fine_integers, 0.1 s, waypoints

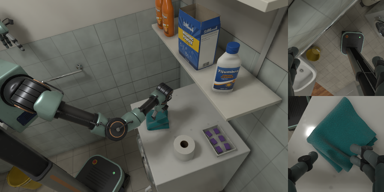R 468 -491 103, 0 25 -97, 98 -19 -4, 57, tips 0 -41 146, 12 33 147, -12 33 147. L 314 326 547, 0 0 -100, 0 -100 0, 126, tips 0 75 145, 12 -74 147, -12 -74 147. Camera -61 -830 954, 54 42 -73, 47 -87 -16
46829,-49058,10324,-22715,-18673,-2416,5748,0,-4146,14551,1152,3286,14691,-1151,3339,14694,31404,32574,54739,-31415,3,28,12610,0,7513,14545,1152,-7409,14653,-1151,-7410,14653

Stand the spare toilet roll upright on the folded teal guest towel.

46180,-49986,10824,-24788,-14444,-3136,4973,0,-3443,14501,1151,2912,14641,-1152,3019,14643,31394,32617,54737,-31414,3,16,12610,0,7514,14545,1151,-7409,14653,-1151,-7410,14653
